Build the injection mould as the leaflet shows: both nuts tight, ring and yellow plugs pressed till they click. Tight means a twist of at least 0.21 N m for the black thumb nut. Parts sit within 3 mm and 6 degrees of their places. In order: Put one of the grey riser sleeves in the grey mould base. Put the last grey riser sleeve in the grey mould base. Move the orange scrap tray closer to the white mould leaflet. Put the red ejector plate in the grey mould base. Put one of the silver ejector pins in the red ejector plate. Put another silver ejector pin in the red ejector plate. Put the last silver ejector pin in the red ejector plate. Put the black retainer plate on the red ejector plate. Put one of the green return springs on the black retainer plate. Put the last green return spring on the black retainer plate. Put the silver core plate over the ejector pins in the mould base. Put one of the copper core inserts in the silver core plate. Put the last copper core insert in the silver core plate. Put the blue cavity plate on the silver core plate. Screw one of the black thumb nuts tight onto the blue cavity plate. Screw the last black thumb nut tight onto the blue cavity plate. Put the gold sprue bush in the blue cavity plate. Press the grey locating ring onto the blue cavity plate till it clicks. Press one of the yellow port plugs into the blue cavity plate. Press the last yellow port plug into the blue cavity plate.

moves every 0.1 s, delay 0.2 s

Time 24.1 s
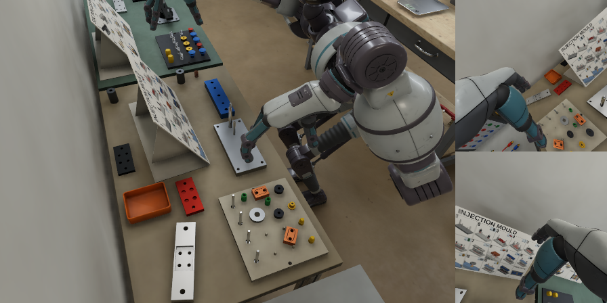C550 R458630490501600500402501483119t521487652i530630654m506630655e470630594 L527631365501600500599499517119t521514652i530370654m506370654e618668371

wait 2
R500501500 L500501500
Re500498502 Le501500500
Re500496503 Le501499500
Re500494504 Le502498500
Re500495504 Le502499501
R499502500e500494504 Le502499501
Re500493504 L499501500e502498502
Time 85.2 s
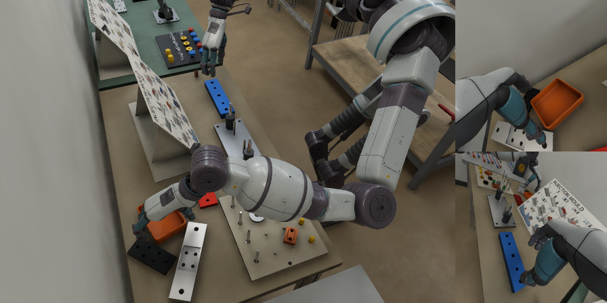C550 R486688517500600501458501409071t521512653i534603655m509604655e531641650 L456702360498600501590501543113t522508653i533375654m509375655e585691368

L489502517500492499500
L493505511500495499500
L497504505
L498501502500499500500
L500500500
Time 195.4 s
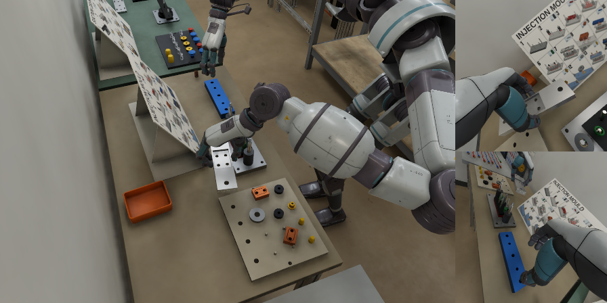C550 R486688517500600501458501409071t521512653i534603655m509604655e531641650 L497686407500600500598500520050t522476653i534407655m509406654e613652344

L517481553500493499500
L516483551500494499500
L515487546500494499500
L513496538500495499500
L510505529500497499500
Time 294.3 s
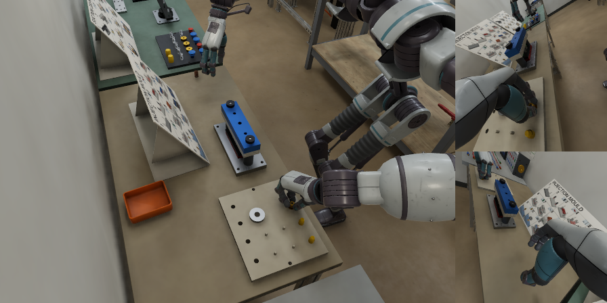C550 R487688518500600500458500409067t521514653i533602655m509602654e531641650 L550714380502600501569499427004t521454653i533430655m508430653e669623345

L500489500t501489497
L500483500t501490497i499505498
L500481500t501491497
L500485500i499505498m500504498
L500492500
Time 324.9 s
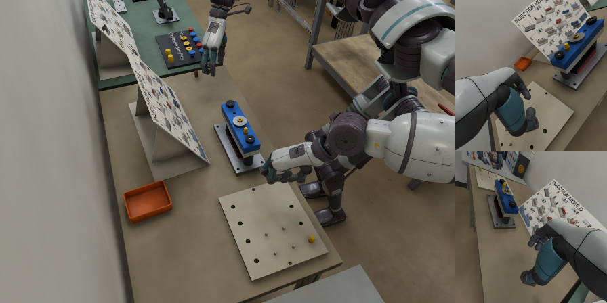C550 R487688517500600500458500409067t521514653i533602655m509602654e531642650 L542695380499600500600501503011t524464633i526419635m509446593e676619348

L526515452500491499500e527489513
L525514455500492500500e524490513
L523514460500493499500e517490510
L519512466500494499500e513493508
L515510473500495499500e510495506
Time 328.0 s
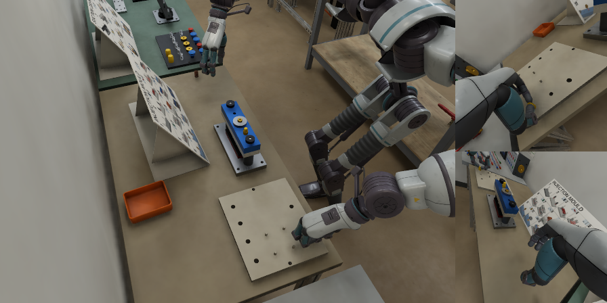C550 R486688517500600500458500409067t521514653i533602655m509602654e531642650 L560714352501600500597499523000t525457633i527430635m509446585e688612355

L500484500m500500496
L500493500
Lm500499498
hold
hold
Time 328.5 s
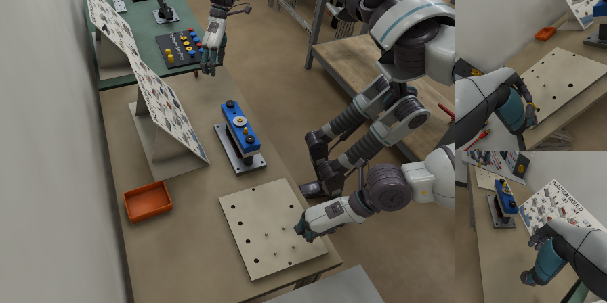C550 R487688518500600500458500409067t521514653i533602655m509602654e531642650 L560708352501600500597499523000t524457633i527430635m509445580e691612356

L498487505
L494475513500501500500
L486470527500503500500i501505497
L479474540500505500500e488509492
L474478548500505500500t500495498i501506497e480514487
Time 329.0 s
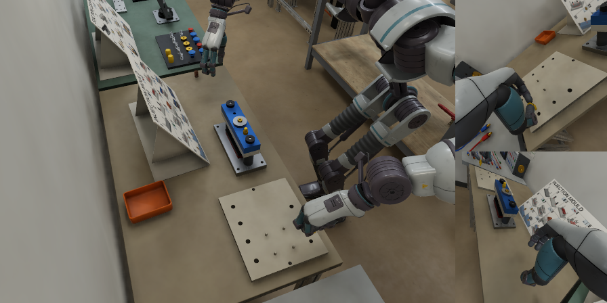C550 R487688517500600500458500409067t521514653i533602655m509602654e531642650 L557701357501600500598499521000t524457633i527430635m509445579e691611356

L473481550500505500500t500493498i501507497e474515485
L473484551500506500500t500492497i501508496e467515484
L473485552501506500500t501491497i502509495e464517483
L473483552500506501500t501491496i502510494e461518483
L473482551500506501500t501490496i502511494e454519484
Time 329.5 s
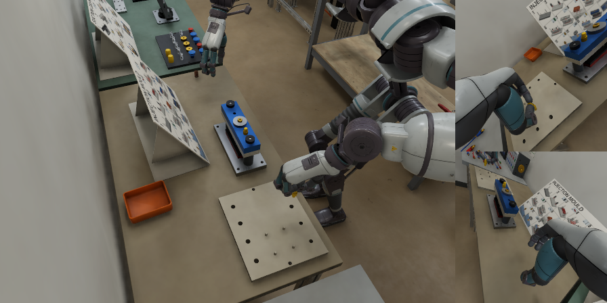C550 R487688517500600500458500409067t521514653i533602655m509602654e531642650 L544692381501600500599499512000t524456633i527430636m509445579e677618349

L474483551500506500500
L473484552501506500500
L473484552500506500500
L473484551500506501500
L473484551500506501500
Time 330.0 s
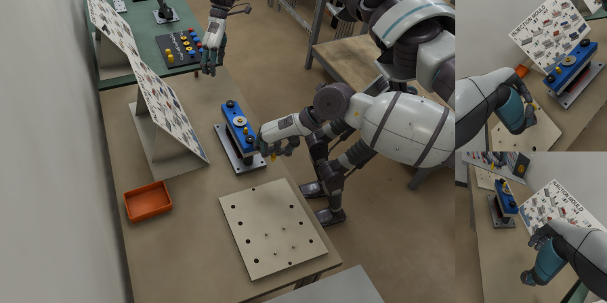C550 R487688517500600500458500409067t521514653i533602655m509602654e531641650 L530683407500600499600500502000t524456633i527431635m509445579e651629341

L474483552500505500500e427520500
L474484552500505500500e425516505
L473483552500506500500e426512509
L473485552500506500500e426511514
L474487551500506501500e429509518
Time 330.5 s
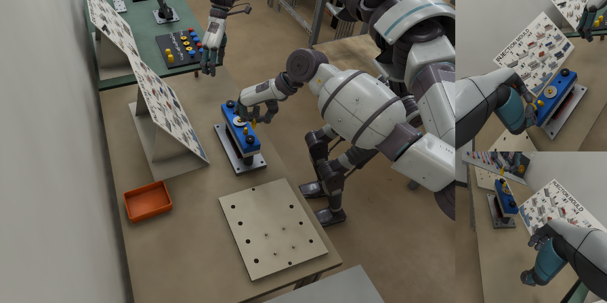C550 R487688517500600500458500409067t521514653i533602655m509602654e531641650 L517675432499600499600501492000t524456633i527431635m509445579e615638342

L477499546500505501500
L480512539500504501500
L486524526500503500500
L493529513
L498524504
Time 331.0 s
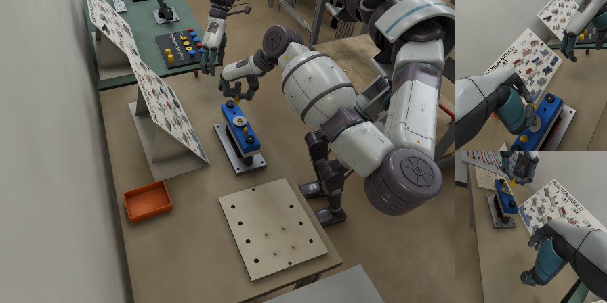C550 R486688518500600500458500409067t521514653i533602655m509602654e531642650 L505677453499600499599501484000t524456633i527431635m509445579e587644350

L501517501
L501508500
L500503500
hold
hold
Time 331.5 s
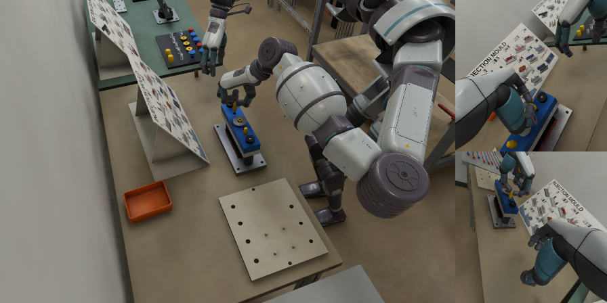C550 R487688518500600500458500409067t521514653i533602655m509602654e531642650 L505684454499600499599501484000t524456633i527431636m509445579e587648351

hold
L500503500499500501500
L500506500498500501500
L500510500
L499510500
L500510499e502500500
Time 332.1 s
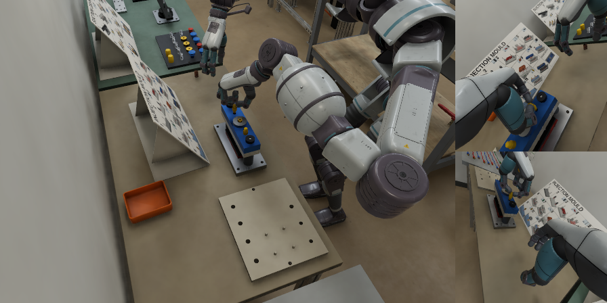C550 R487688518500600500458500409067t521514653i533602655m509602654e531642650 L505686454498600497599501484000t524456633i527431636m509445579e587649351

L500508500t502493497i502508495m500499499
L500507500t501496499i501506497
L500506500
L500505500t501494498i501506496
L500505500t501493497i501507496
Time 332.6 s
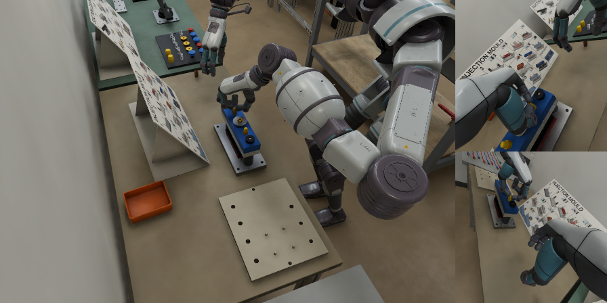C550 R487688517500600500458500409067t521514653i533602655m509602654e531642650 L505689454498600497599502484000t524457633i527431635m509444578e588649351

Lt502492497i502508496
Lt502491496i502509495
Lt502490496i502510495
L500503501t501489496i501511494
L500501501
L500500501i502511494
L500499500
L500498500
Lt502491497i502510495
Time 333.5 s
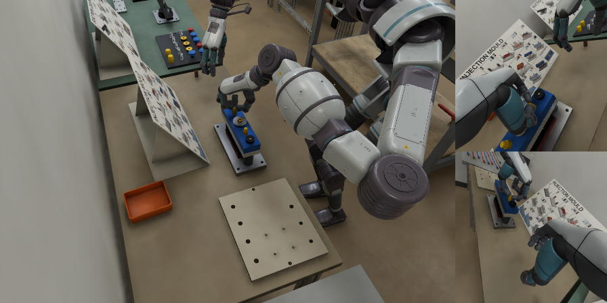C550 R487688517500600500458500409067t521514653i533602655m509602654e531642650 L505689454498600497599501484000t524457633i527430636m509444578e588649351

Lt501494498i501507496
Li502508495
Li501507496
Lt501496498i501504497
L500500501t500499499i500501499
L500501501t500501500i500499500
L500502500
Lt500501500i500499500
Lt500501500i500498500
Lt500504500i499496500
Lt501507501i499491500m500501504
Lt501509500i499491500m500501507
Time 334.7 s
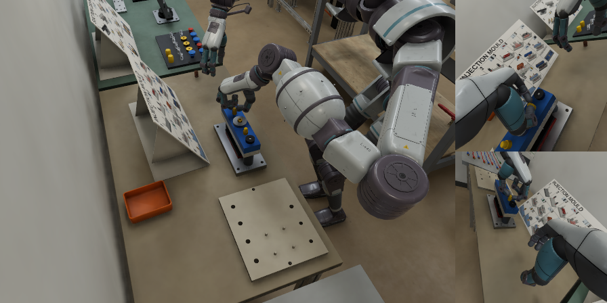C550 R487688518500600500458500409067t521514653i533602655m509602654e531642650 L505689454498600497599502484003t524459634i527428636m509444578e588650351

Lt500504500i499494500m500500507
Lt500500499m500500507
L501494500t500500499i500498499m500500507
L501483500t500504499i499495499m500501506
L508474496t500508501i499492500m500501504
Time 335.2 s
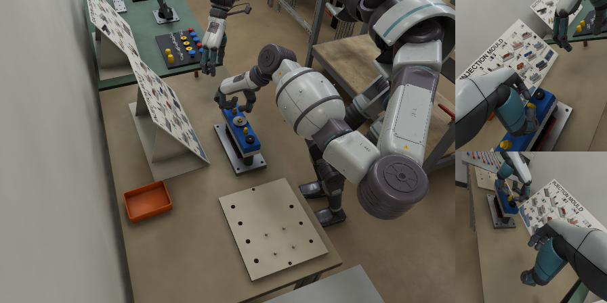C550 R487688517500600500458500409067t521514653i533602655m509602654e531642650 L505689454498600497599501484013t524465633i526419636m509445588e588649351

L521471489t500510501i499489500m500501502
L533473482t499511507i498489506
L539476478t497509508i498493507e543478483
L531482481t497506507i498495507
L516491489i499497504
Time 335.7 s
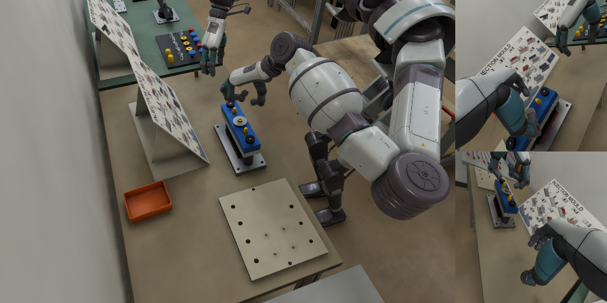C550 R487688518500600500458500409067t521514653i533602655m509602654e531642650 L516676448497600497599502484033t523479639i524405640m509446592e599642346

Lt499501502
hold
Lt501501501i500500501
hold
hold
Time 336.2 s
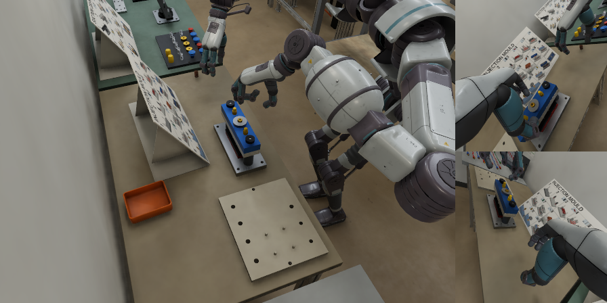C550 R486688518500600500458500409067t521514653i533602655m509602654e531642650 L519674446498600497599501484038t521482643i522402644m509446592e604639344

hold
hold
hold
hold
hold
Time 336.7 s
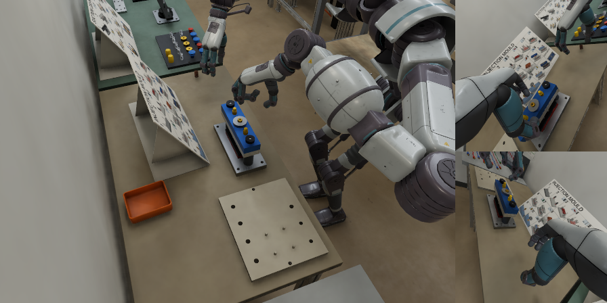C550 R486688518500600500458500409067t521514653i533602655m509602654e531642650 L520674446498600497599501484038t522482643i522402645m509446592e604639344

hold
hold
hold
hold
hold
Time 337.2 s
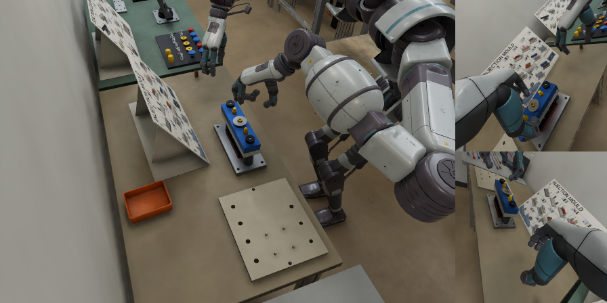C550 R487688517500600500458500409067t521514653i533602655m509602654e531642650 L520674445498600497599501484038t522482643i522402645m509446592e604639344

hold
hold
hold
hold
hold
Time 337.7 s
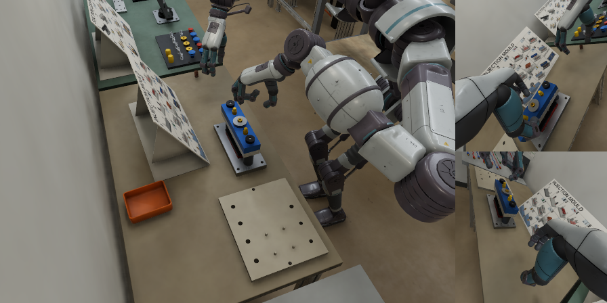C550 R487688517500600500458500409067t521514653i533602655m509602654e531642650 L520674446498600497599501484038t522482643i522402645m509446592e604639344

done
